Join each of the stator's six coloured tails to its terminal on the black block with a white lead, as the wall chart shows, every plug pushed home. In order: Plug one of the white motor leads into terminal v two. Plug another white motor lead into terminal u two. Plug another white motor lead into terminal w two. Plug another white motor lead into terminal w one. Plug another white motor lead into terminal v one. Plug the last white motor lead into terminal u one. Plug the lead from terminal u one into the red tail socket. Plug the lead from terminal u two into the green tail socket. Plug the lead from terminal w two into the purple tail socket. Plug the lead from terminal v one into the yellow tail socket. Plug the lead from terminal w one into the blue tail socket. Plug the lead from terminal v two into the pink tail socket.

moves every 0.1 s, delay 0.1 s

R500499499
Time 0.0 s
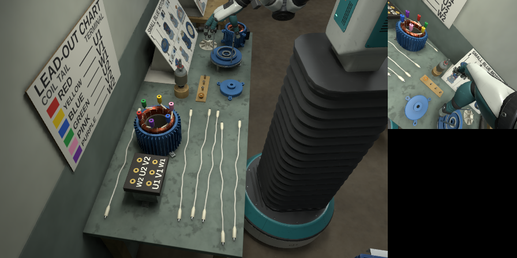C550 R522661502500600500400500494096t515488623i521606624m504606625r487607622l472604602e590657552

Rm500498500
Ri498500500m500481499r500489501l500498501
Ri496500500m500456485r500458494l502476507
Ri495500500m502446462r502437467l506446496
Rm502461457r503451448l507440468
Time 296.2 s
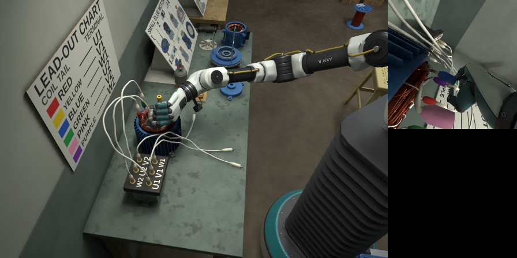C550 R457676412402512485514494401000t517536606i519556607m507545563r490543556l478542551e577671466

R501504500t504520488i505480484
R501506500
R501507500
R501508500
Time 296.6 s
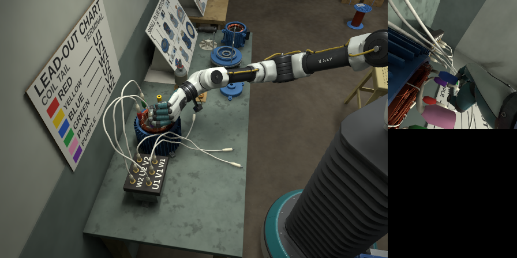C550 R457676412402512485514494401000t516536605i519556607m507545563r490543556l478542551e577671466

R501508500
R500508500
R500507500
R501508501
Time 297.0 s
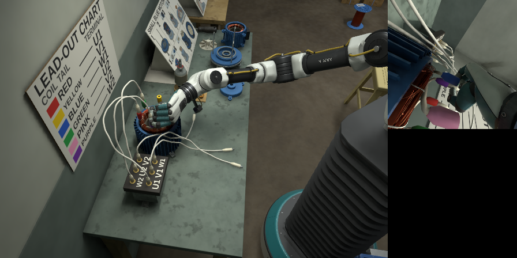C550 R457677412402511485514494401000t516536605i519556607m507545563r490543556l478542551e577672466

R501510501
R501511501
hold
R500510500
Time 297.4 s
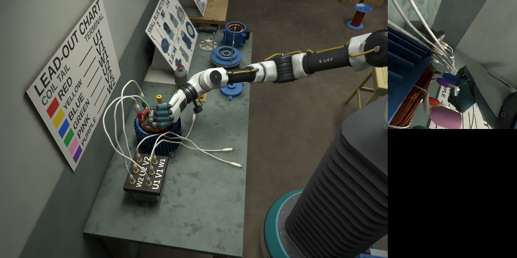C550 R457678412402511485514493401000t515537605i519556608m507545563r490543556l478542551e577672466

Rt506520487i505480485
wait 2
R501507500
R501504500
R501501500
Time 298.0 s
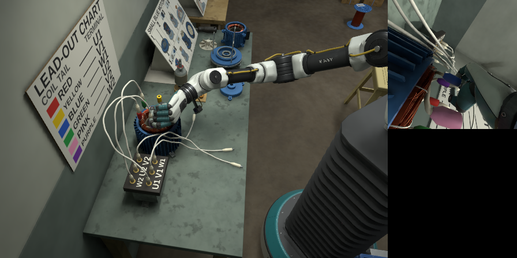C550 R457678412402512485514493401000t514537605i519556608m507545563r490543556l478542551e577672466

R501498500
R501495500
R501494500
R501494499
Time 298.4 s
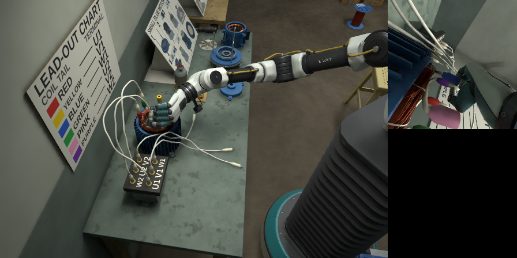C550 R457677412402513485514494401000t516537605i519556608m507545563r490543556l478542551e577672467

hold
hold
Rt502518489i504481487l500500499
R501497499t502516491i504483489m500501499r499501499
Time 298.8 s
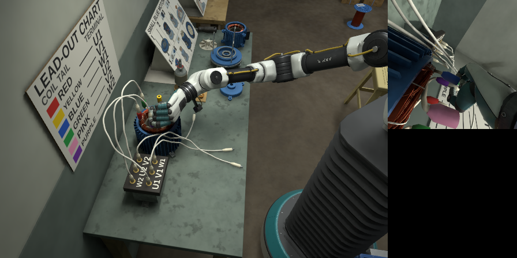C550 R457677412402512486514494401000t517537605i519556608m507545563r490543556l478542551e577672467

Rt502514492i503485490
R501498499t501510494i502489493
Rt501504498i501496498m500499501r501500500
Rt500499500i499501500
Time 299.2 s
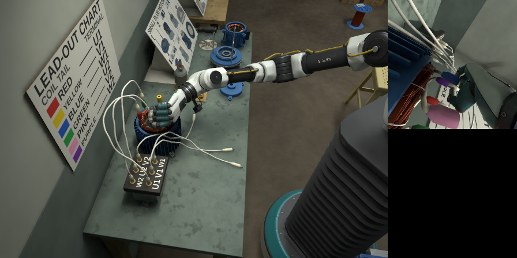C550 R457677412402512485514494401000t517536605i520556608m507545562r490543556l478542550e577672466

Rt500497500i498503500
Rt500495500i499504500r500499500
Rt500490501i498510499m500499505r499500503l500499501
Rt500494501m500500506r499498505l501498505
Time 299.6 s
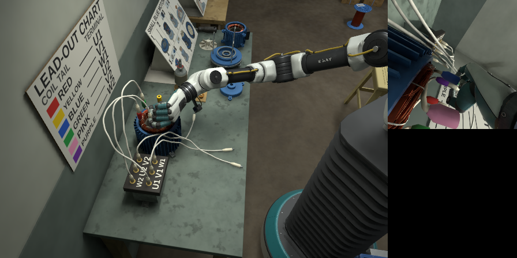C550 R457677412402512485514494401006t516531605i519560608m507544564r491543556l478542550e577672466

Rt501498501i499505500m500500506l501497505
R503498499i500500501m499500506r500498506l501499506
R505497499i500499500r500499505
R507496500i500499500m500500503l500500503
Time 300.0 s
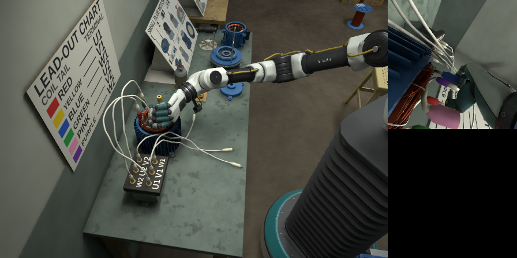C550 R457677412402512485514494401013t517527606i517567608m506544572r490540563l479539557e577672466

R511494501r500500502
R515493502m500500501
R518491502l500500501
R518490501
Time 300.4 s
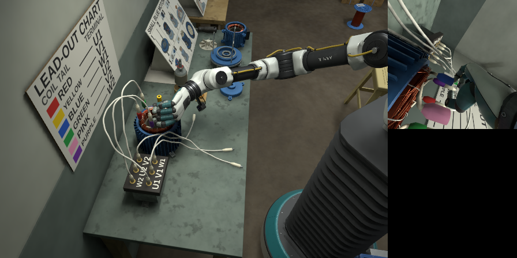C550 R461676413402512485514494401012t517528606i517567608m506544574r490540566l479539559e579670470

R515487500
R513484500
R510484500
R509486500
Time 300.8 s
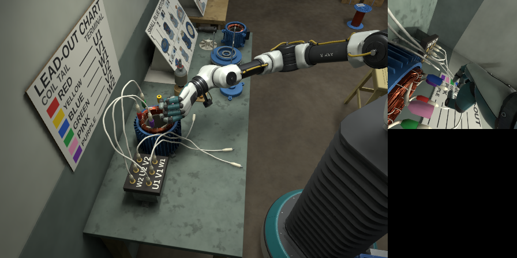C550 R466671414402512485514494401012t517528606i517567608m506543574r490540566l479539560e583667477

R506488499
R505492499
hold
R502497499
